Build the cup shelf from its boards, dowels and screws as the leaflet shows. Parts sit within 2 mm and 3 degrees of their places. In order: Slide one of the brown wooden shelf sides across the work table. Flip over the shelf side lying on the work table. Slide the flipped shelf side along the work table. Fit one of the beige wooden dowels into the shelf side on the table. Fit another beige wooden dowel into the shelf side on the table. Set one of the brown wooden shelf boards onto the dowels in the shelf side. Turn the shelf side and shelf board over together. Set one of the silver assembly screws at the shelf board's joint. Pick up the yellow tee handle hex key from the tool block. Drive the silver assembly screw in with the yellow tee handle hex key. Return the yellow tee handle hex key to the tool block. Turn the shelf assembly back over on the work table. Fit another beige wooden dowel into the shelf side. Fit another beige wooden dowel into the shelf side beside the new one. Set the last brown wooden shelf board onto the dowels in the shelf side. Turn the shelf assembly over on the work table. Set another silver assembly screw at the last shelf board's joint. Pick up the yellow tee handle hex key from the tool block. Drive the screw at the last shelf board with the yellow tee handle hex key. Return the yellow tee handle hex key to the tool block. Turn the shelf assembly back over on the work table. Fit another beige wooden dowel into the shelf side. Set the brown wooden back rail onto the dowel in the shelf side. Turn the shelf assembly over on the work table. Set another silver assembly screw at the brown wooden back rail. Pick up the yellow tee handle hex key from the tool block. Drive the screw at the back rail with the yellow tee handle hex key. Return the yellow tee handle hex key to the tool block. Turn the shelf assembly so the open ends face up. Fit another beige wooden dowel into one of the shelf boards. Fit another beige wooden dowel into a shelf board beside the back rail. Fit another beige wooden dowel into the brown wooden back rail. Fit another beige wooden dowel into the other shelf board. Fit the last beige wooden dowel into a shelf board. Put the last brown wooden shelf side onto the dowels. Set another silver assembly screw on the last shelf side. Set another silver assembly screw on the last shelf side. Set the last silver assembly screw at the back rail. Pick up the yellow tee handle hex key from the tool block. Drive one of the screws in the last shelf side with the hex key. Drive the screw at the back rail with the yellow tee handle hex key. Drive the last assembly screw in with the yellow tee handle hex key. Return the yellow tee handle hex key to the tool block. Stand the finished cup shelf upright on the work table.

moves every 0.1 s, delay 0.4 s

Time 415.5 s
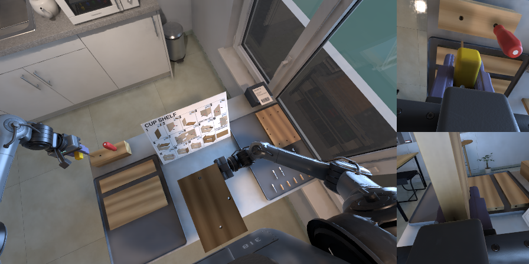C571 R503693260408499460460497592020e613638256 L375687287503600498592498540026e387600220

R490500509 B489495500
R489500509 B488494500
R489500509 B488494500
R489500510 B487494500
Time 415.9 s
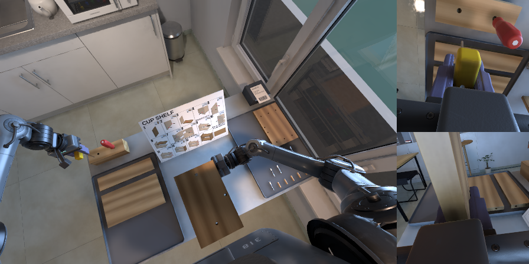C571 R500691265409499460460498591020e610637260 L375686288503600498592498540026e387599221

R488500511 B487493500
R488500510 B487493500
R488500511 B486493500
R488500511 B485493500
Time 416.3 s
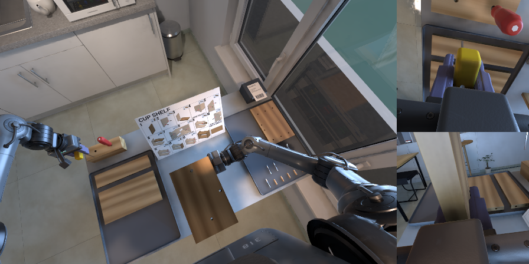C571 R499690268408499460460498592020e609637262 L379684289503600498592498539026e390597222

R488500511 B485493500
R487500512 B486493500
R487500512 B486493500
R486500512 B485492500
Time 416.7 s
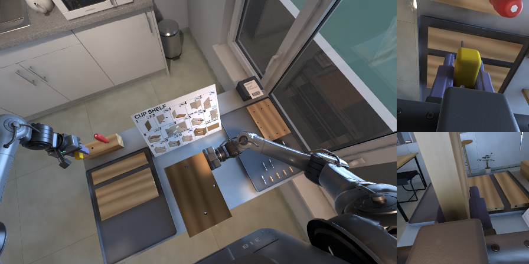C570 R490689276408499460460498592020e601638268 L375684292502600498592498539026e387596225

R487500511 B485492500
R487500511 B485493500
R487500512 B485493500
R487500512 B485492500
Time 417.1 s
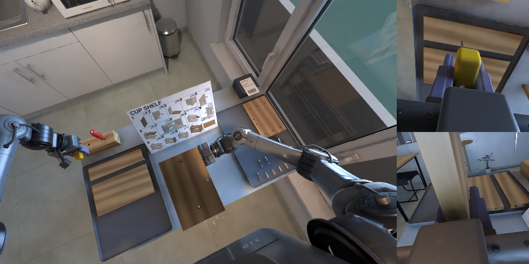C571 R486687280409499460460498591020e596637271 L377682291502600498592498540026e389595224

R487500512 B485492500
R488500512 B485493500
R488500511 B486493500
R488500511 B487493500
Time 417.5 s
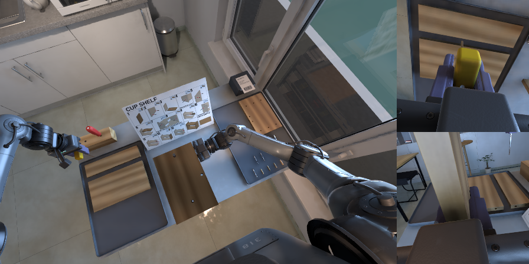C571 R479691280409499459459498591020e588640271 L375685285502600498591498541026e387598218

R488500511 B487494500
R489500510 B487494500
R489500509 B487494500
R489500509 B488494500
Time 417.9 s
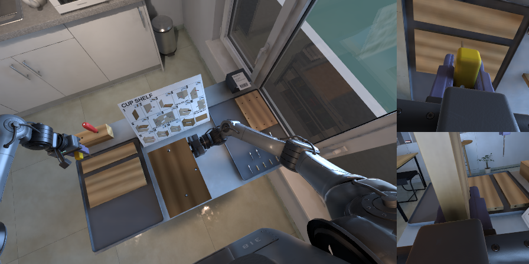C572 R473689285408499460460498592020e582638275 L376684287502600498592498540026e387596220

R490500509 B489494500
R491500508 B490495500
R491500508 B490495500
R492500507 B491495500
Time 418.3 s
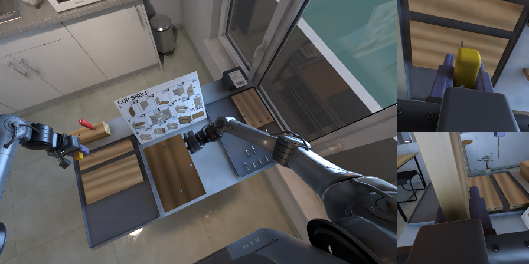C571 R467688292409499459459497591020e573636281 L374683288503600498591498540026e386596222

R493500507 B491496500
R493500507 B492497500
R494500506 B493497500
R494500505 B494497500
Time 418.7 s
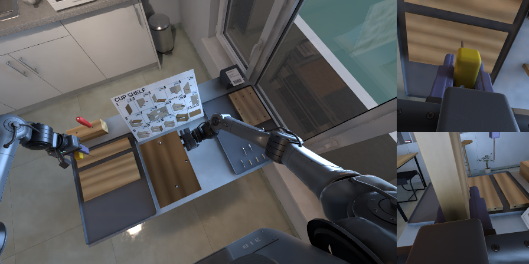C571 R459690298408499460460497592020e563635285 L370684291502600498592498540026e382597224

R495500504 B495497500
R496500504 B496497500
R497500503 B497498500
R498500503 B497499500
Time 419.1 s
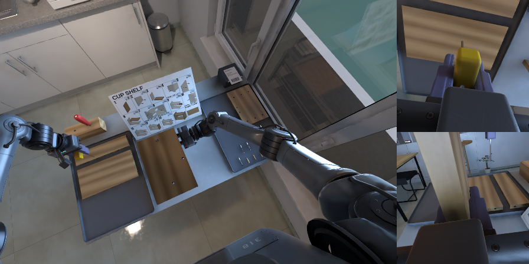C570 R461688300408499460460497592020e564632287 L375683291503600498592498540026e387595224

hold
R499500501
hold
hold
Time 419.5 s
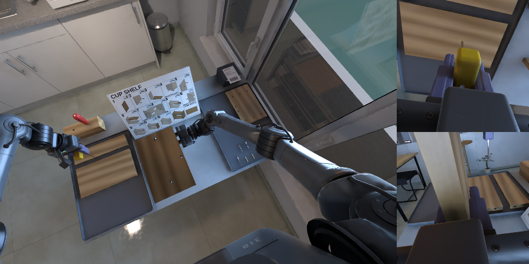C571 R464685298409499459459497591020e565628285 L380680287503600498591498540026e392592220

hold
R500500500500500500500 L502495500500502500500
R500500501 L505490500500505500500
L509484501500509500500e494488497
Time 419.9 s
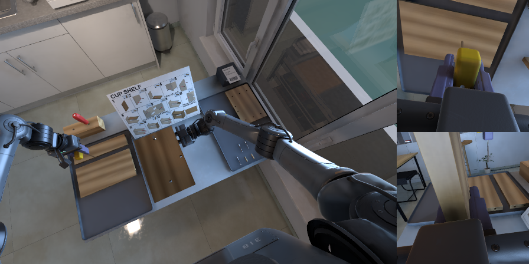C571 R463685298409499459459497591020e565627285 L379680287503600498591498540026e391592220

R499500502 L513479501500513500500e492482498
R499500502499500499500 L514474502500515500500e491477498
R499500502 L516472502500516499500e492474500
R499500502499501499500 L516473501500516499500e493474501
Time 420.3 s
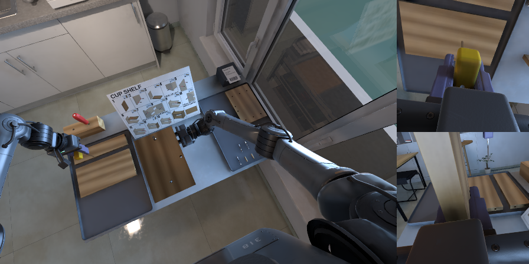C571 R463685298409499459459497591020e565627286 L380677287502600498593498537026e391592220

R498500502 L516474501500516500500e495475502
R498500502499500499500 L518473501500517500500e497475503
L518472502500517500500e498474503
R499500502499501499500 L517473501500516500500e498475502
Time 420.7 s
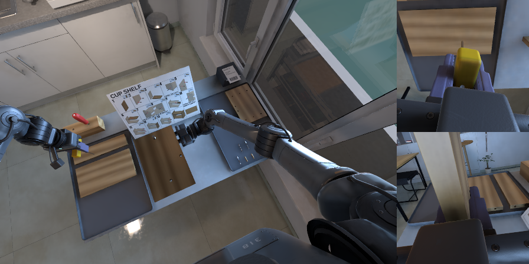C571 R463684299409499459459498591020e564627286 L387666288502600498599498516026e387582219

R499500502e500502500 L518474500500516499500e499477503
L517473501500516499500e500476504
R499500501499500499500 L517473503500517500500e502475505
L519477502500517500500e503477505
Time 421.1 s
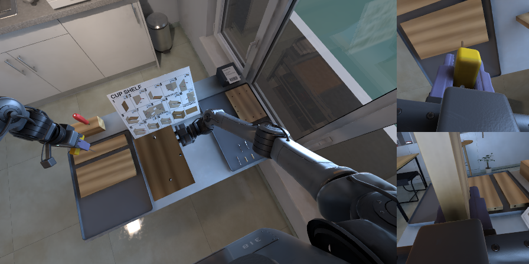C571 R459690300409499459459499591020e559631286 L391660289501600498599499489026e381575220

L520480501500516500500e504478505
L523483502500516500500e506477507
R500500501 L527485503500517500500e508476509
L526487502500516500500e509477509
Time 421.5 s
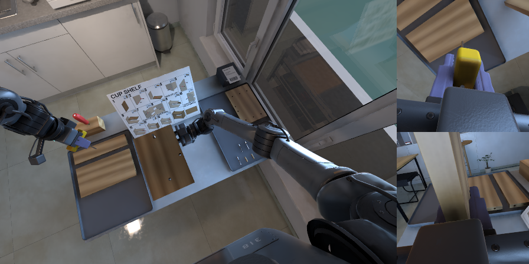C571 R463685300409499460460500591020e562627286 L402643289501600498594498465026e385560221

L525488502500516499500e509478508
L526488502500516499500e511476509
L527488502501516500500e513474509
L527489502501516500500e514475509
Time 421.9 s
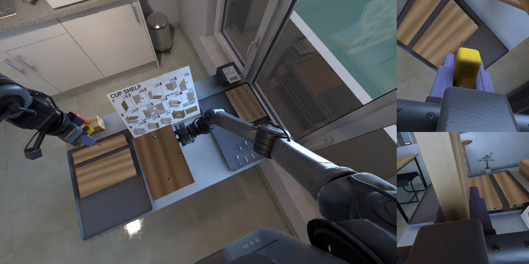C571 R463684300409499460460500591020e562627286 L413635289500600498581499442026e388549224

Re503501500 L526489501500516500500e515478509
L526488502500517500500
L527488502500517499500
L527488503500516500500
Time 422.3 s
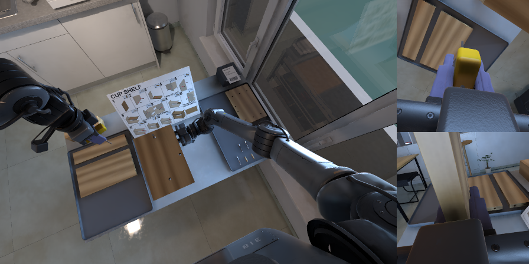C571 R463685300409499459459500591020e562626286 L425630290500600499565499424026e393539228

L527490504500515500500e515490511
L528493506500514500500
L528497508501513500500
L528501510501511499500
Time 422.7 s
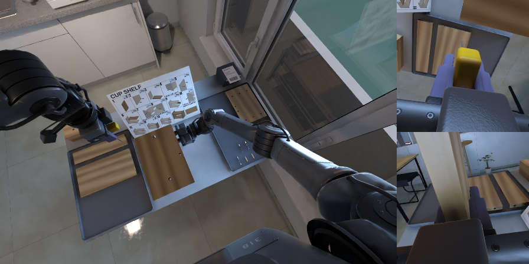C571 R463685300409499460460500591020e562626286 L437625291500600499543499410026e399532233

L526503511500509499500
L524505511500508500500
L520508510500507500500e517501514
L512508506500505500500
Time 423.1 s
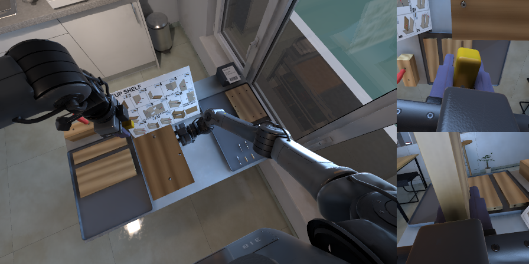C571 R463685300409499460460500591020e563627286 L449622294500600500522500402026e406528239

L505506503
L501505501
L500504500
hold
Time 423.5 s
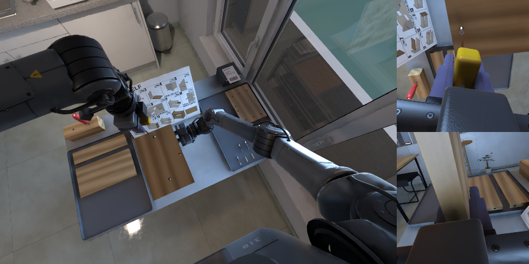C571 R463685300409499460460500591020e563627286 L460624298500600499509499400026e414529246

hold
hold
hold
L500502500
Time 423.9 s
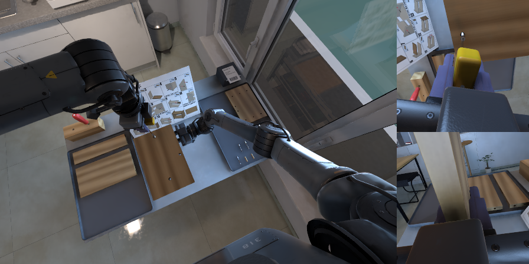C571 R463685300409499460460500591020e563627286 L461627299500600500507499400026e415530247

L500504499
L501504499
L501503499
L500502500
hold
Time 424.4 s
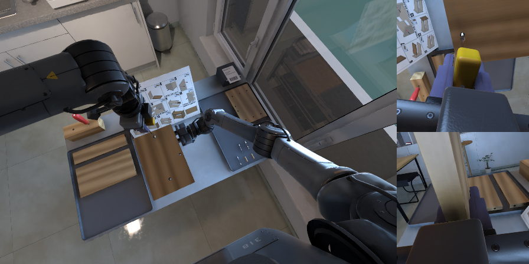C571 R463685300409499459459500591020e563627286 L461627299500600499507499400026e415531247

hold
hold
hold
hold
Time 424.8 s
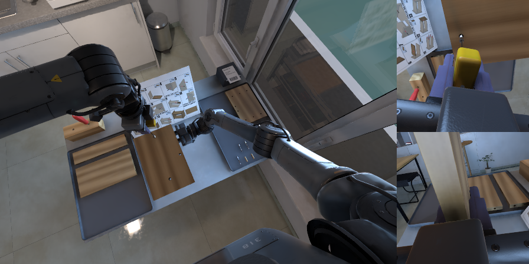C571 R463685300409499459459500591020e563627286 L461629298500600499507499400026e415532248

hold
hold
L500499500
hold
L500499500
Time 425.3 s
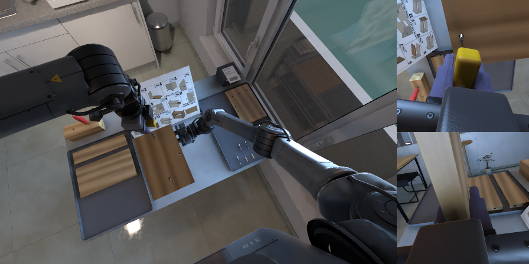C571 R463685300409499459459500591020e563627286 L461629298500600499507499400026e415532248

hold
L499498500
hold
hold
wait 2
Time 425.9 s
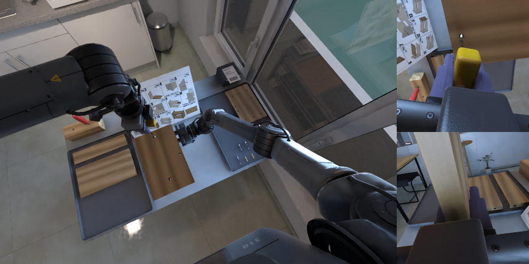C571 R463685300409499459459500591020e563627286 L461629298500600499507499400026e415531248

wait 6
L500500501
L500501501
L500502500
hold
L500501500
L500501500
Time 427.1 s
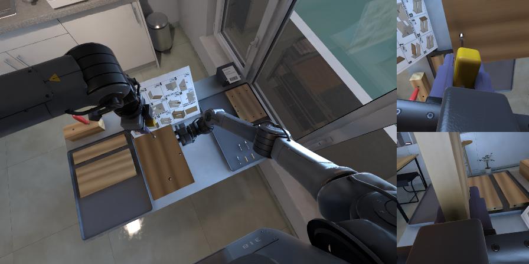C571 R463685300409499459459500591020e563627286 L461628299500600500507499400026e415531248

L500501500
L500501500
L500502500
hold
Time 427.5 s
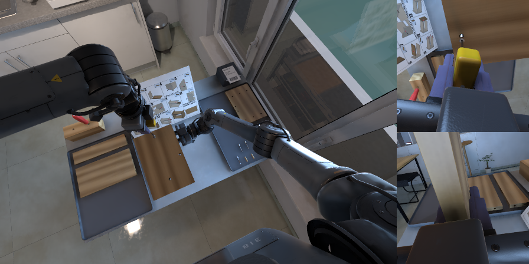C571 R463684300409499459459500591020e563627286 L461629299500600499507499400026e415532248

L499501500
hold
L500500500
hold
